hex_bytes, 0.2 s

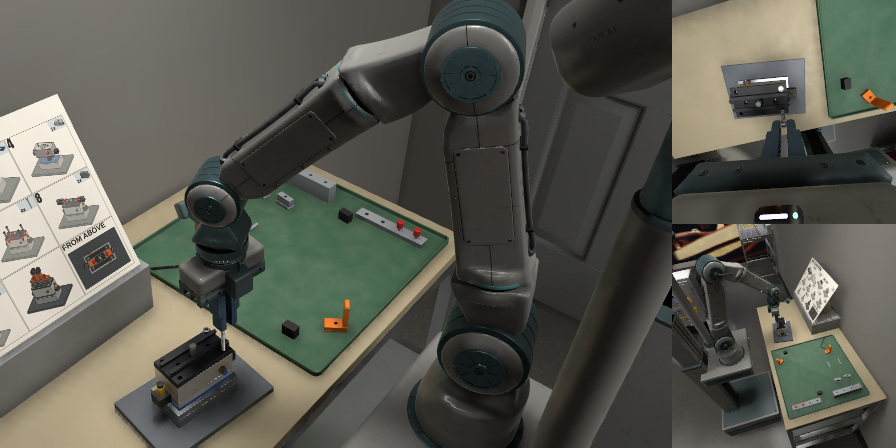R -98 748 719, 1 100 1, 69 -2 72, 8. Base. Camera 922, 5 62 79, 100 -8 0

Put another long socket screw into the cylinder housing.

7FD80083A800800800FF0800800800
